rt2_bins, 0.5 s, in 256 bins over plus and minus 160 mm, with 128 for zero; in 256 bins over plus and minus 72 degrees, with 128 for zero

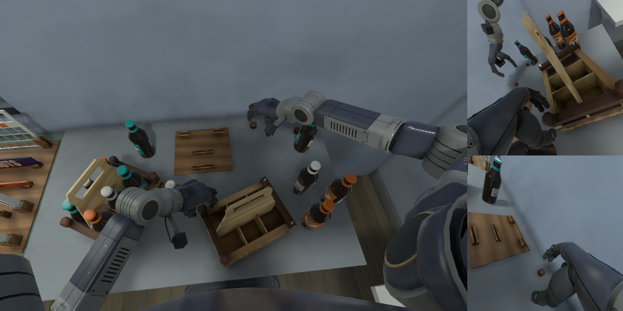R 573 -147 139, 9 7 -99, 82 57 11, 70, tips 15 6 124, 24 90 125, 7 93 125, -9 40 67, -21 39 59. L 308 66 111, 0 0 -100, -53 85 0, 42, tips 15 -18 125, 24 -76 126, 6 -76 125, -10 -40 66, -22 -39 59. Base. Head -6 60. Camera 99 -7 776, 49 -5 -87, -10 -99 0

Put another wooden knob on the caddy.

0 163 127 98 129 126 124 152 128 137 128 128 118 128 128 115 128 128 128 128 128 128 128 128 128 128 128 128 128 142 128 128 128 128 128 128 128 128 128 128 128 128 128 128 128 128 128 128 128 128
